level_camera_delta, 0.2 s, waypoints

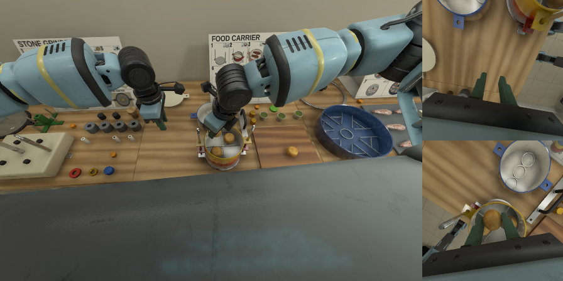R 17 411 274, -15 98 12, 64 0 77, 38. L -171 407 305, 0 100 0, 5 0 -100, 27. Base. Head -6 60. Camera 554, 0 87 50, 100 0 0

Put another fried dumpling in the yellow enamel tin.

R500515502500500501499 L500500500501499499500 B500500500 E501500
